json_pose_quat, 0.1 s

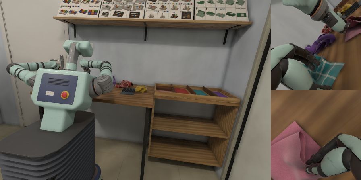R 548 35 852, 1 -84 -55, 0 55 -84, 0, tips 12 32 105, 18 42 105, 2 40 106. L 574 273 882, 22 -36 -91, -48 77 -42, 44, tips 13 -11 104, 18 -67 105, 4 -67 105. Base. Camera -641 -545 1158, 95 13 -27, 15 -99 6
{"right": {"position": [0.548, 0.035, 0.852], "rotation": [0.002, -0.003, 0.879, -0.476], "gripper": 0.000, "thumb": [0.012, 0.032, 0.105], "index": [0.018, 0.042, 0.105], "middle": [0.002, 0.040, 0.106]}, "left": {"position": [0.574, 0.273, 0.882], "rotation": [0.058, -0.268, 0.939, -0.209], "gripper": 0.044, "thumb": [0.013, -0.011, 0.104], "index": [0.018, -0.067, 0.105], "middle": [0.004, -0.067, 0.105]}, "base": [0.000, 0.000, 0.000]}

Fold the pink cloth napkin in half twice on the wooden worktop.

{"right": {"position": [0.548, 0.034, 0.853], "rotation": [0.000, -0.004, 0.901, -0.433], "thumb": [0.015, 0.053, 0.098], "index": [0.016, 0.030, 0.101], "middle": [0.004, 0.033, 0.102]}, "left": {"thumb": [0.013, -0.011, 0.105], "index": [0.018, -0.068, 0.105]}}
